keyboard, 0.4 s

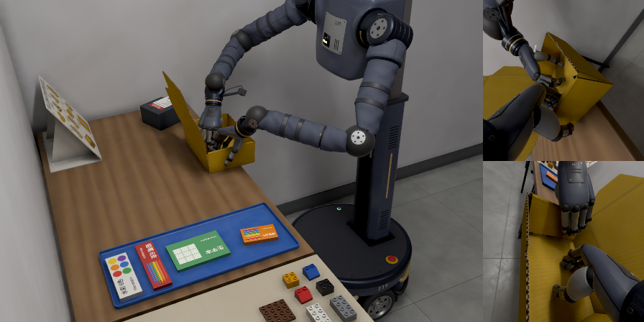R -135 915 1632, 0 100 -1, -20 -1 -98, 40, tips 15 19 124, 21 74 126, 5 74 125, -12 74 121, -27 77 109. L -102 892 1496, -45 87 -19, 39 0 -92, 40, tips 15 -20 124, 21 -76 125, 4 -74 125, -13 -73 121, -28 -75 109. Base. Camera 1733, -3 52 85, 100 5 0

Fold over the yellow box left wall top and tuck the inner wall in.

R> a2 r8 s2 k1 x1 L> a1 r6 w2 k1 j2 x1 index 0 2 0 middle 0 2 0
